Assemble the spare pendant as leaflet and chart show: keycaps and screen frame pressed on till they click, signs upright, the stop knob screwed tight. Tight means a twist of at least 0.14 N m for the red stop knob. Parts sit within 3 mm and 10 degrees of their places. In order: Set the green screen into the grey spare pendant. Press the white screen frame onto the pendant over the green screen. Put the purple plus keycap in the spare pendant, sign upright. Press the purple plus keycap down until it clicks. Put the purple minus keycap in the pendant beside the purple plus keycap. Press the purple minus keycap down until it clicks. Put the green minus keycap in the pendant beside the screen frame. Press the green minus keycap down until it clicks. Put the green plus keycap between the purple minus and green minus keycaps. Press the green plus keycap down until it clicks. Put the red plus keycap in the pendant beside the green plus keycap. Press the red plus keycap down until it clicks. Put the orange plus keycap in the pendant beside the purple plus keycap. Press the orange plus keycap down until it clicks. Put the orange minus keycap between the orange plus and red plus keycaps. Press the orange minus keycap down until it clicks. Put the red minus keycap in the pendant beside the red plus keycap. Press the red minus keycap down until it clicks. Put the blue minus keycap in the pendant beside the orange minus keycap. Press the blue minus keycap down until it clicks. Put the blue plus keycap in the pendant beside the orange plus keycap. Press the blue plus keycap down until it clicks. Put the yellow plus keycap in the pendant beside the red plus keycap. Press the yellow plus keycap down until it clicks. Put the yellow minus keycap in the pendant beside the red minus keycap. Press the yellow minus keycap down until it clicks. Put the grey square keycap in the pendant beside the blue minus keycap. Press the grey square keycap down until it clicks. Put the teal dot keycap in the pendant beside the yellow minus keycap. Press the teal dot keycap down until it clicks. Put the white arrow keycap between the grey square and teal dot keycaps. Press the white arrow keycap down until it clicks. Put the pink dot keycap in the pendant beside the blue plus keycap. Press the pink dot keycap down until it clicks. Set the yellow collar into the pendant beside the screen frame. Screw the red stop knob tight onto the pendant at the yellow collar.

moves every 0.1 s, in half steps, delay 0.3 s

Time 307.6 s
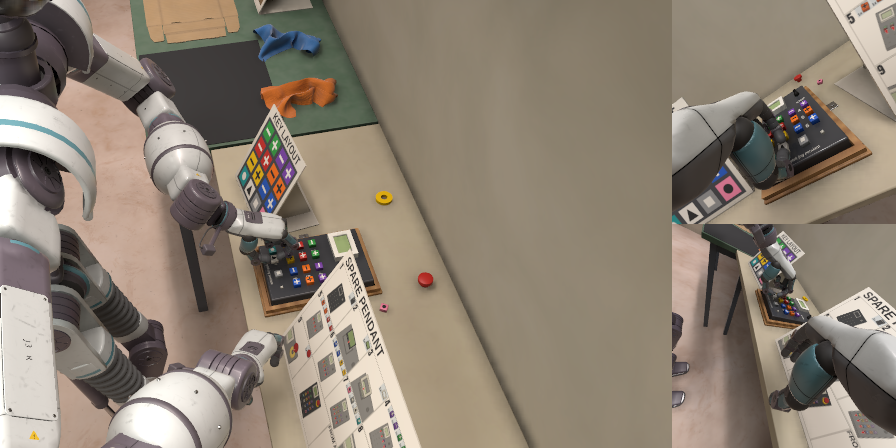C547 R466799428502600507536493593070t521513653i530603655m506604655e422681314 L471810512519598505405520475004t524461634i527429636m509444579e385763608

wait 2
L497502497500492500500
L495504495500484500500
L497506495500486500500
L502506499
L505508503
L505508505
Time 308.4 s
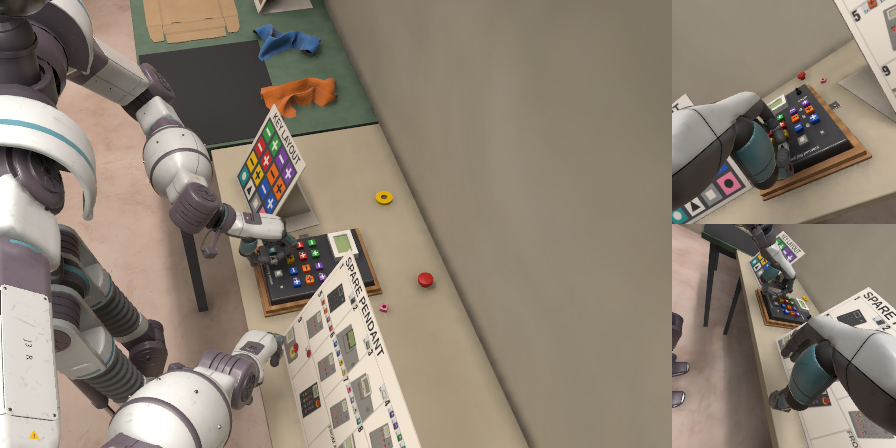C547 R466799428502600507536493593070t521513653i530603655m506604655e422681314 L470810511519598506407519468004t524461634i527429636m509444579e385767604

L503508505
L501506502
hold
L501502502
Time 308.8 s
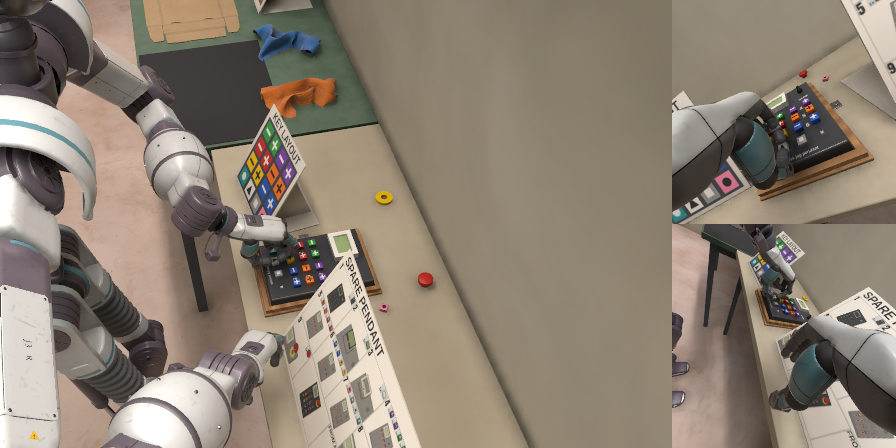C547 R466799428502600507536493593070t521513653i530603655m506604655e422681314 L471812512519598506408520467004t525461634i527429636m509444579e385767604

L501502502
hold
hold
L502502500
